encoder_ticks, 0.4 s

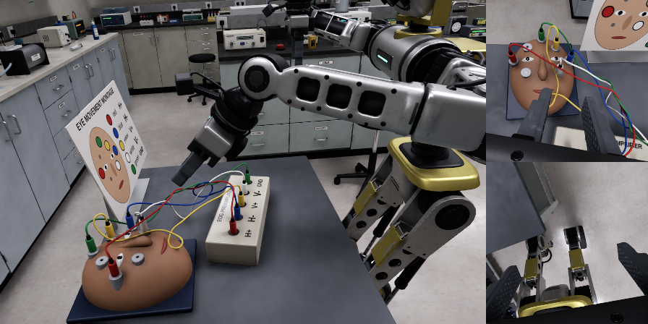R joints 104 38 -66 118 -63 113 -92, 315 -130 277, 0 0 -100, 0 -100 0, 110. L joints 111 76 -101 98 -95 58 17, 543 402 212, 65 -8 -75, -13 -99 0, 35. Torso joints 405. Base. Camera 407 880 487, 7 -88 -48, -100 -6 -5
3233,2481,1300,3386,1331,3329,996,110,3307,2915,896,3164,966,2710,2239,35,405,0,0,2048

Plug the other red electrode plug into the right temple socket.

3233,2482,1300,3386,1331,3329,995,110,3385,2780,931,3263,1022,2951,2451,110,405,0,0,2048
